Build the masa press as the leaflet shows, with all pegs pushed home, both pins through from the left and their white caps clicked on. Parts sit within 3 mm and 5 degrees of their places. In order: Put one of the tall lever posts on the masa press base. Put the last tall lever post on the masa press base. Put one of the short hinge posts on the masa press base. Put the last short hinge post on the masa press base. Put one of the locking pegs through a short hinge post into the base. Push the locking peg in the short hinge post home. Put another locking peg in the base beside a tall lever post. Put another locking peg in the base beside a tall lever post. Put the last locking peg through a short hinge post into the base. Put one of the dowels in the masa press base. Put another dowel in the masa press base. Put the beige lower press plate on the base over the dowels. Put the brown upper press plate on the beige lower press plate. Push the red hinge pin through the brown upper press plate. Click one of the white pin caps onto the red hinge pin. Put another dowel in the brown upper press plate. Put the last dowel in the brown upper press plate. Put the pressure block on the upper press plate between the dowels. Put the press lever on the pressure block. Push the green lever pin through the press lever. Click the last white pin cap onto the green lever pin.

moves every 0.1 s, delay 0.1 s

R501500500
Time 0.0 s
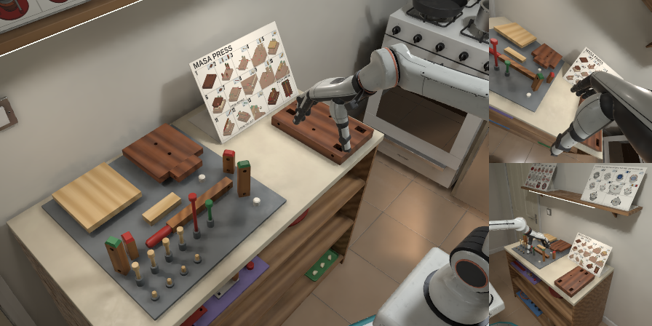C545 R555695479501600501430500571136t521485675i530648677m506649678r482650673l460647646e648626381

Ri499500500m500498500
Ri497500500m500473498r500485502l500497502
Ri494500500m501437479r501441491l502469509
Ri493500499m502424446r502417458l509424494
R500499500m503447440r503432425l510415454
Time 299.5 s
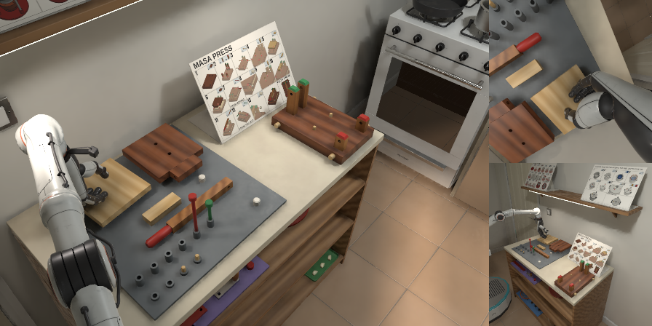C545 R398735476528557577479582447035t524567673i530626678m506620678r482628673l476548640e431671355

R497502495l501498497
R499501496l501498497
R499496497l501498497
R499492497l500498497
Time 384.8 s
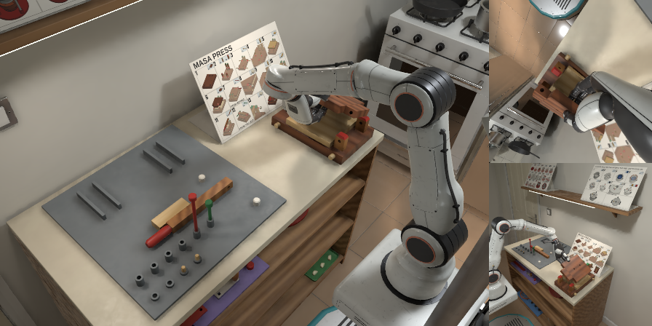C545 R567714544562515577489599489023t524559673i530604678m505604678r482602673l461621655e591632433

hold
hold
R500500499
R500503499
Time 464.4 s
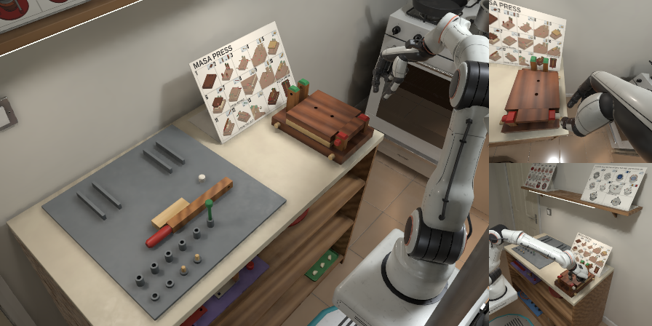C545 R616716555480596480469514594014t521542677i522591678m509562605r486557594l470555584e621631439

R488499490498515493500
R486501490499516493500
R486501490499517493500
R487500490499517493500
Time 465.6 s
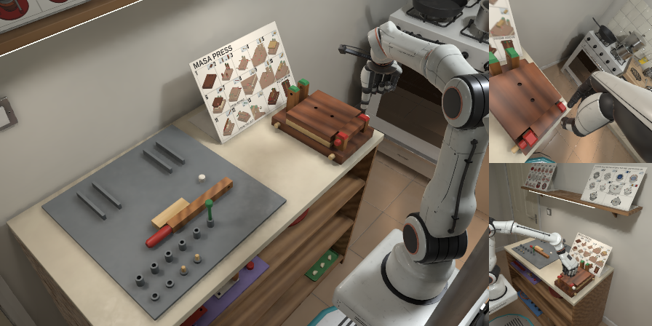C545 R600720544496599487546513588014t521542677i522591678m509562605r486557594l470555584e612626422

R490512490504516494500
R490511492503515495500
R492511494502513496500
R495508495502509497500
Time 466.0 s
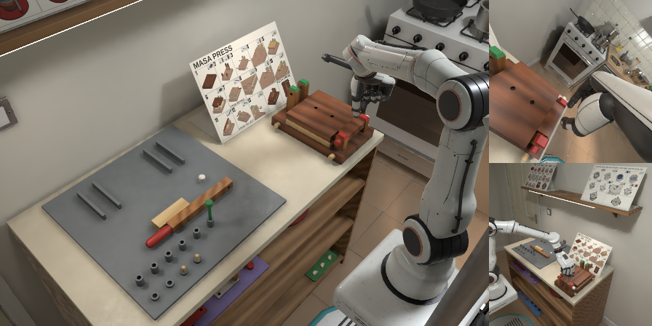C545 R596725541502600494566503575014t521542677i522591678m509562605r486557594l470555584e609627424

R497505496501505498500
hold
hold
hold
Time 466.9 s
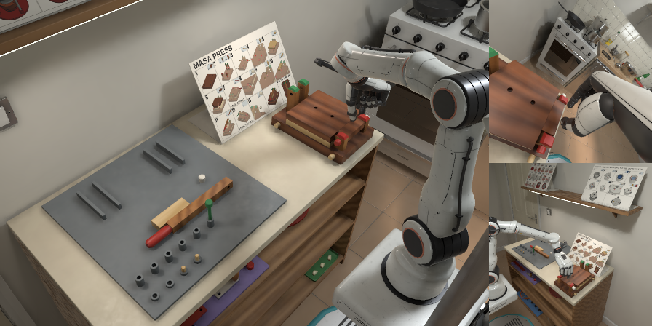C545 R596727540504600495571501571014t521542677i522591678m509562605r486557594l470555584e608627425

hold
Rt500497501i499506501m500500502
Rt500476503i499524500m499506517r500500508l500500502
Rt497444497i501562489m497537545r498515539l501499521
Rt498427484i502578474m496591549r495565563l495529557
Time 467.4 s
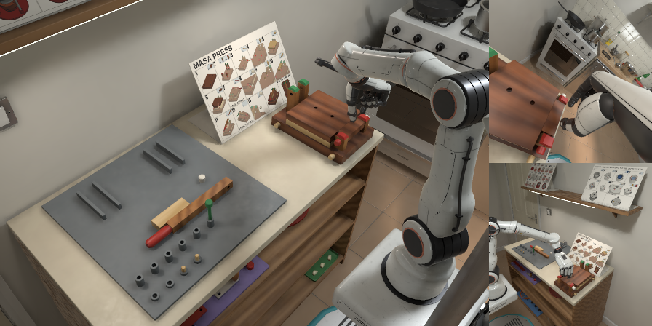C545 R596727540504600495571501571039t521527679i521608678m508565617r485557600l470555586e608627425

Rt501432470i504561472m497609523r491614542l488590553
R500499499t502461475i504527483m500582495r499602509l484617510
Rt502483486i505510492m501531488r502556487l491584478
Ri505505496m501511494r504519491l499533476
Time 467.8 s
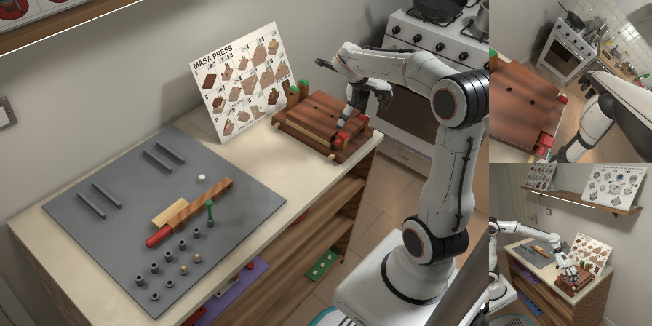C545 R596727540504600495571501571136t520453656i526680651m505680652r480671652l456659637e608627425

R500500499500501500500t501497496r501511493l501511487
Rt494502503i506497504m500504499l500508491
Rt493513511i506498503r500504497
Rt493516512i505500502
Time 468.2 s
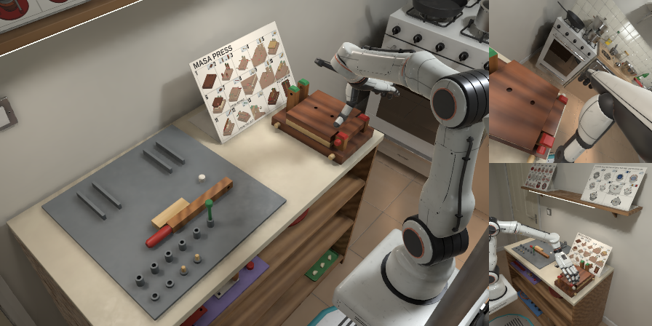C545 R595727540504600495571501570136t518449652i533682650m505685648r482685643l456679616e608627425

Rt492516511i502503499
Rt493510506i501503499
Rt494506504i501503499
Rt493505502i501503499
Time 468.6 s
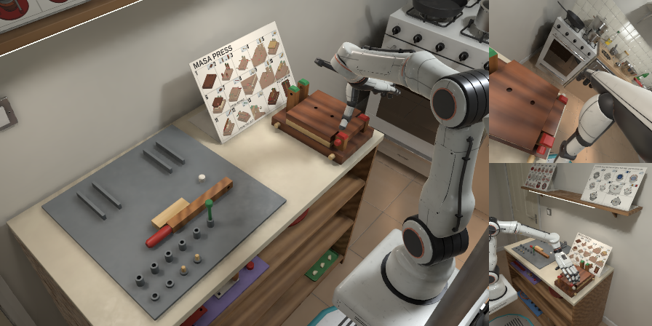C545 R595727540504600495571501570136t508468665i536685650m505685648r482686643l455680615e608627425

Rt493504502i500503499
Rt492504501i500503498
Rt493505501i500503498
Ri500503498
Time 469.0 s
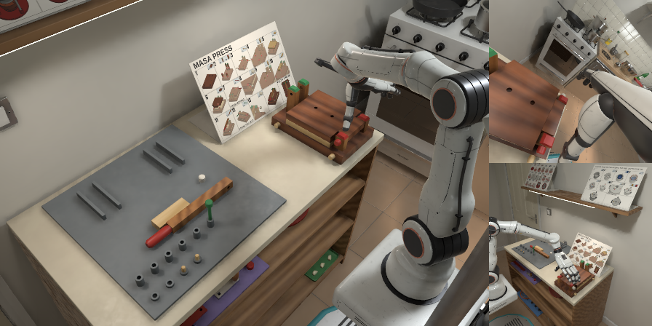C545 R595727540504600495571501570136t499474668i537689648m505685648r482686643l455680615e608627425

hold
Ri500502499
Rt500501500i500502499
R499502499499501500500i500502499
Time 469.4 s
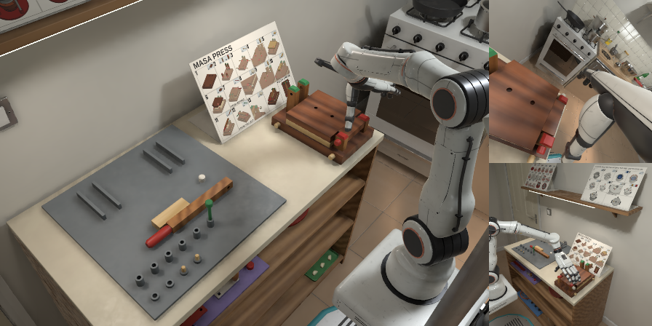C545 R595727540504600495571501570136t496477668i537693646m505685648r482686643l455680615e608627425

R498505499499502501500i500502498
R496509499498503502500i500503498
R494513498497504503500
R492516498496505503500
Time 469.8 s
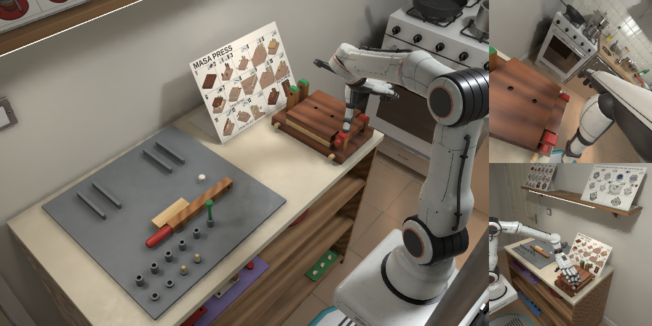C545 R593731539501600492574505567136t496477668i537696643m505685648r482686643l455680615e607628428

R492517498496505503500i501502499
R493516497496506503500i501502498
R494515497496505503500i501503498
R494512498497504503500i500503498
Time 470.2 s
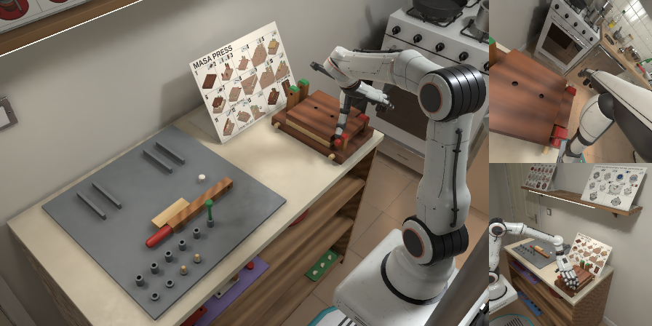C545 R590738538496599486579512560136t496477668i538699641m505685648r482686643l455680615e604630434

R496508498498503502500i500502498
R498504498i500503497
hold
Rt500499500
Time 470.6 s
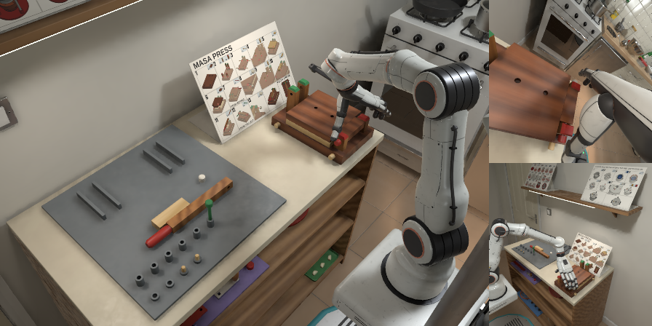C545 R588741538494599484581514557136t496478668i538703638m505685648r482686643l455680615e604631436

hold
Rm501498504r495498504
hold
Rm501498504r496497504
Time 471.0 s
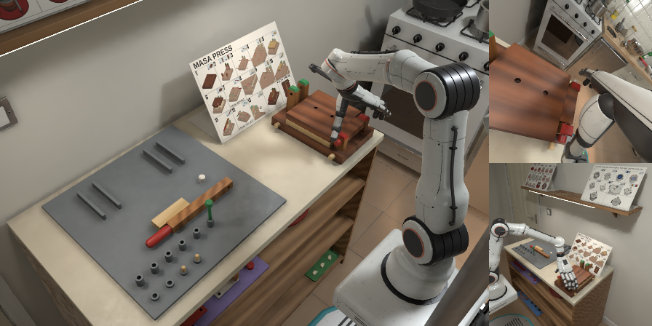C545 R588741538494599484581514557136t496477668i538704638m506684651r478685646l455680615e604631436

Rt500501500m500497504r499497504
Rm500497504r500497504
Rm500497504r500497504
Rm500497504r500497504
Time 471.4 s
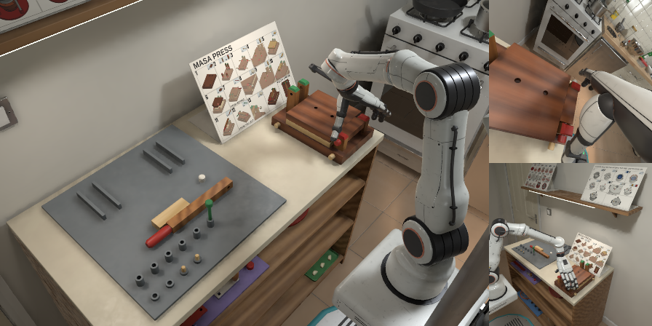C545 R588741538494599484581514557136t496477668i538704638m506681656r477681651l455680615e604631436

Rm500497504
Rm500497504r500500501
Rm500497504r500502500
Rm500499502
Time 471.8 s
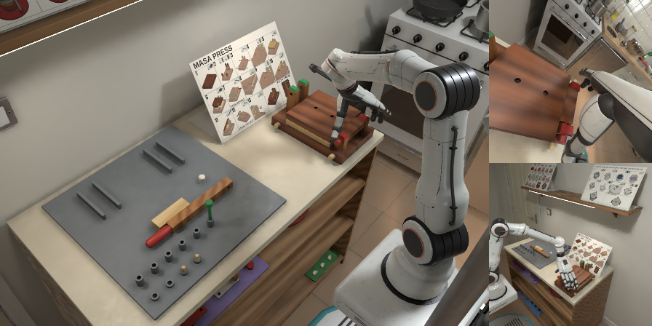C545 R588741538494599484581514558136t496477668i538704638m506677662r477680653l455680615e604631436

Rm500501501r500502500
Rm500503500r500503499
hold
R501501500t500499500m500503500r500503499
R501502500m500503500r500503499
R500503499t500499500m500503500
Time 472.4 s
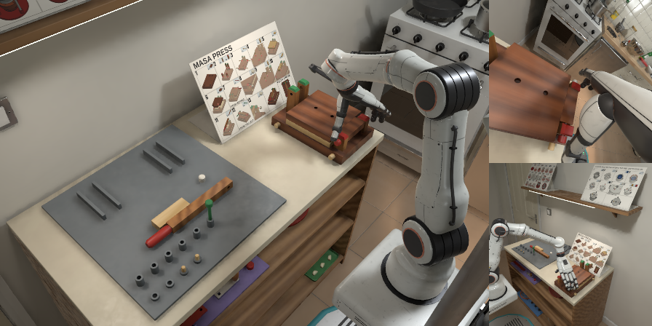C545 R589742538494599484581514558136t496477668i538704638m506681662r477686652l455680615e604631437

R500504499m500503500r499503499
R500506499m500503500r499503499
R501507499t500501500m500503499r499503498
R501507499m500504499r500503498
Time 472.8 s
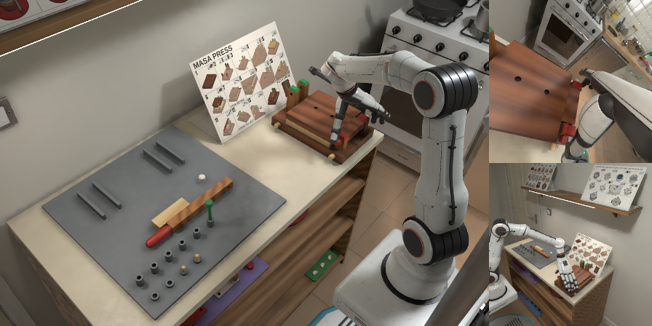C545 R589744538494599484581514558136t496477668i538704638m506685662r476690650l455680615e603631437

R501507500r500503498
R500507499m500503499
R500506499m500503499r500502499
R500504499m500503499r500502499
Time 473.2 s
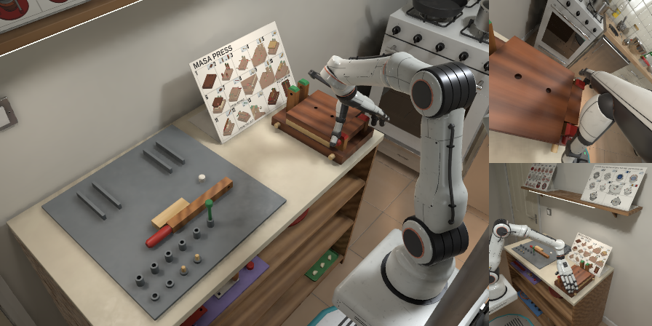C545 R589747538494599484581515557136t496477668i538704638m506690661r476693648l455680615e603632439

R500503499m500503499r500502499
Rt500499500m500503499r500502499
Rr500502499
Rm500503499r500503498
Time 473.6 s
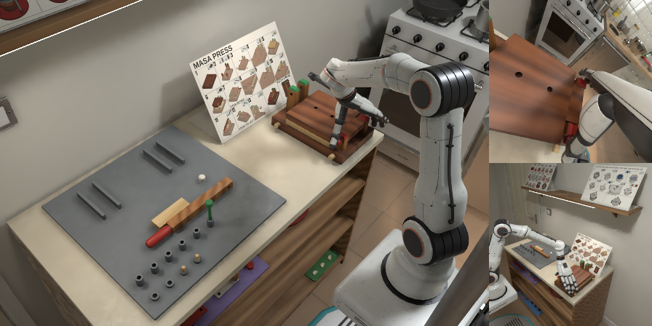C545 R588749538494599484581514558136t496477668i538704638m506694659r476696646l455680615e603632439

Rr500503498
Rm500504499r500504497
R500499499t500501500
R499498498m500504499r499503497
R499498497m500504498r499503497
Rm500505497
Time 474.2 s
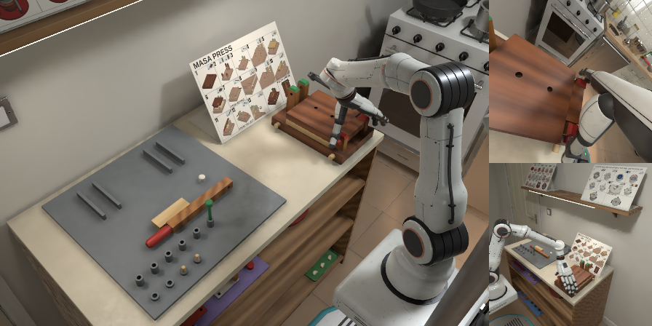C545 R588748538494599484581514558136t496477668i538704638m506700658r475702642l455680615e603632439

R500499498m500505497r500502499
Rm500504498r500502499
Rm500504498r500502498
Rm500504498
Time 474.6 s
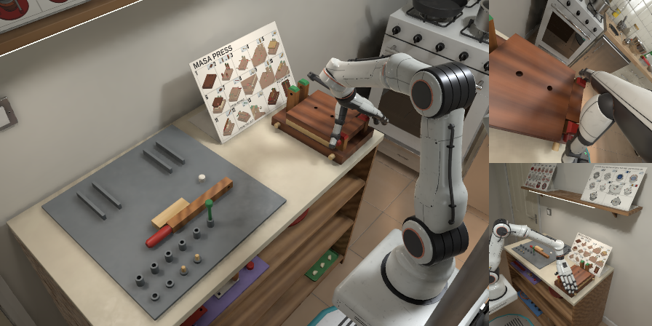C545 R588748537494599484581514558136t496478668i538704638m506708653r475705639l455680615e603632438

Rt501507503m500504497
Rt502510504m500505496
Rm500505496
Rt502506502m500504497
Rm500504497
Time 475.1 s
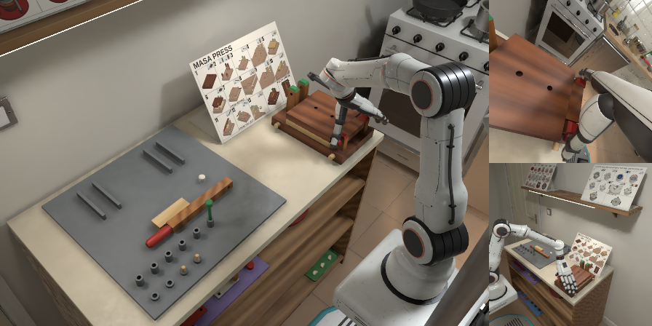C545 R588748537494599484581514558136t498487672i538704638m506714648r475706638l455680615e603632438

Rt497497499m500503497
Rt496497498
hold
hold
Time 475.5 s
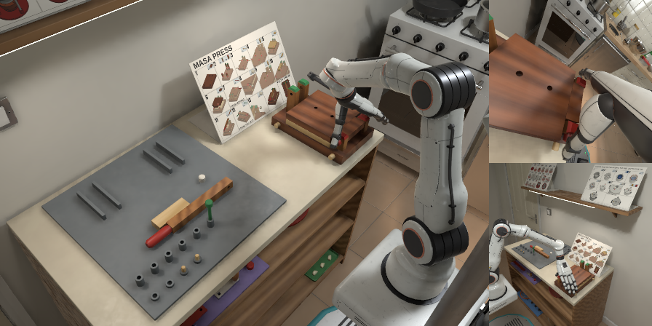C545 R588748537494599484581514557136t495485671i538704638m506718645r475706638l455680615e603632438

hold
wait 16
Rt500502501i499496505
Rt502498501i498496505
Rt504501502i498496505
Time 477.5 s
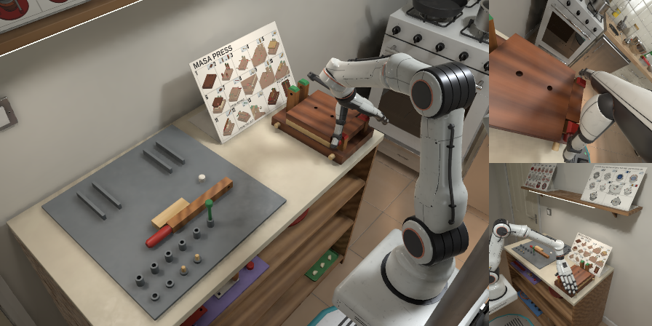C545 R588748537494599484581514558136t494486671i537702640m506718645r475706638l455680615e603632438

Rt504506503i497496505
R500500499t504513503i496496504
Rt502508502i496494506
Rt499497499i497492508
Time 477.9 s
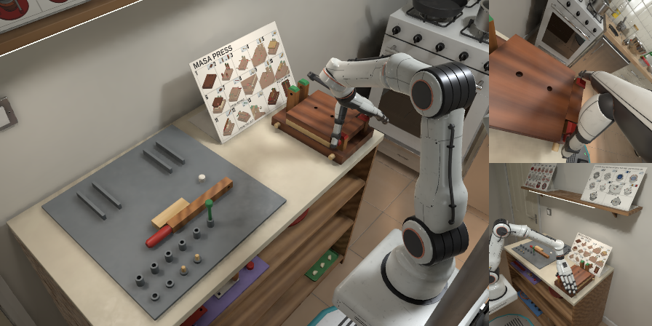C545 R588748537494599485580514558136t498490673i535700642m506718645r475706638l455680615e603631438

hold
Rt500498500i498494507
Rt501499499
hold
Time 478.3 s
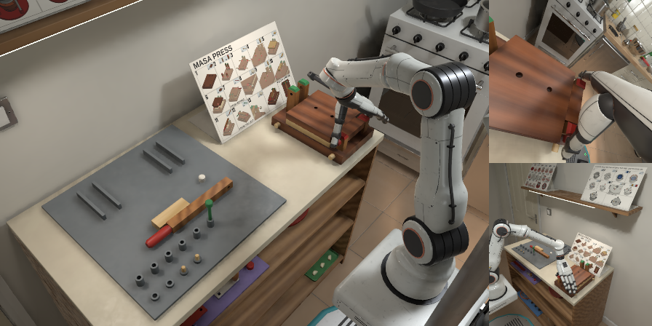C545 R588747538494599485580513558136t498486672i534699644m506718645r475706638l455680615e603631438

hold
hold
Rt501499501
Rt502498501
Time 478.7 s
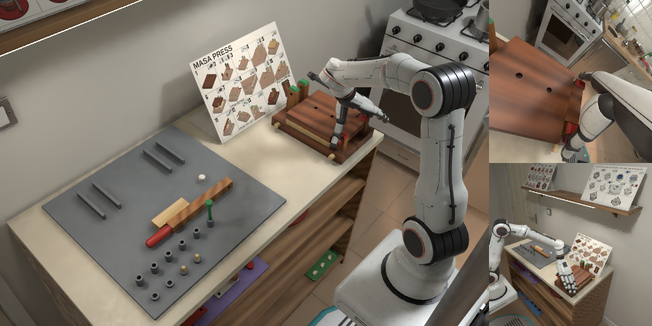C545 R588747538495599485580513558136t499485671i533698645m506718645r475706638l455680615e603631438

Rt503497500
hold
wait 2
R500502497499500501500
hold
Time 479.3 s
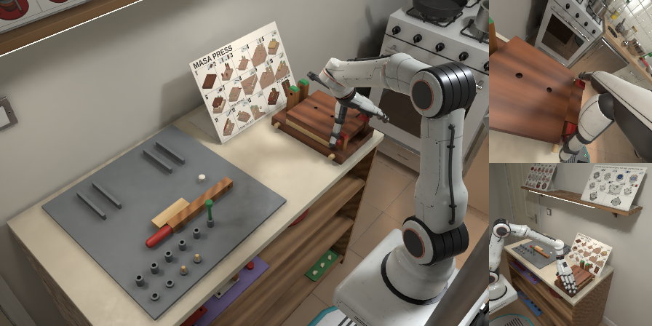C545 R588747538495599486580513558136t502482671i533698645m506718645r475706638l455680615e603631438

R500501497
R500501497499500501500
R500501497499499501500
hold
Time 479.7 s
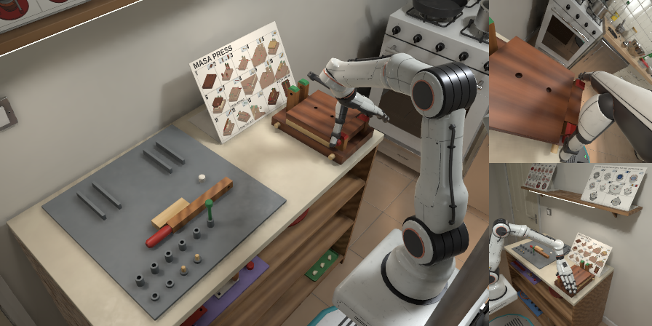C545 R589747538495599486580512559136t502482671i533697646m506718645r475706638l455680615e603631438

R500501497
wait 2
Rt496509502i502504496
Rt497506501i504504496
R500501497499500501500t498505501i505500500
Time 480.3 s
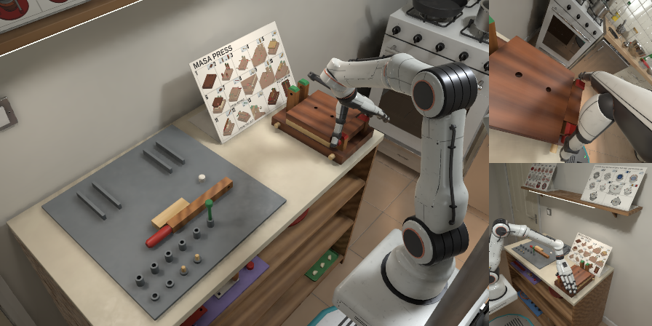C545 R589747537495599485579513559136t499487672i535700643m506718645r475706638l455680615e603631437

Rt496498499i505497503
Ri504497503
Rt498497499i502498502
R499501499
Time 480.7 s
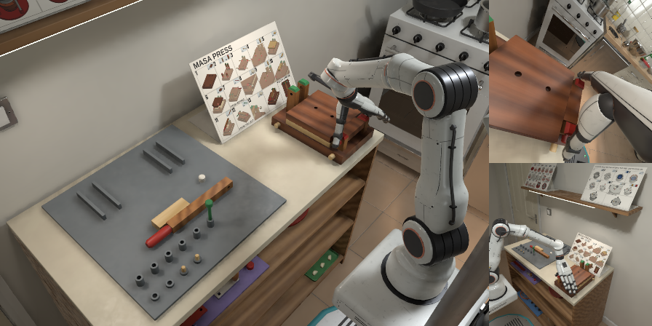C545 R589747537495599485580513559136t495485671i539698645m506718645r475706638l455680615e603631437

hold
hold
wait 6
Rt499493497i504503496
Rt499485494i504504496
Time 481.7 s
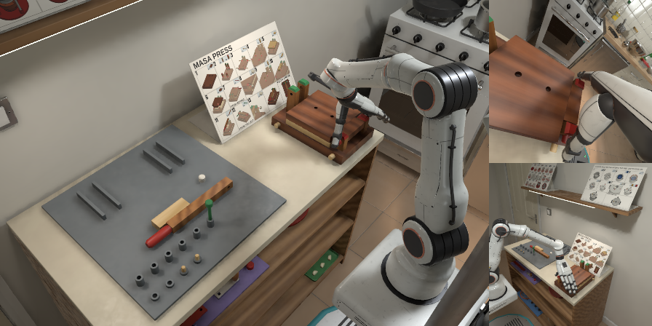C545 R589747537495599485580513559136t496483670i539698644m506718645r475706638l455680615e603631437

hold
Ri501504495
Ri497503497
Ri496502498
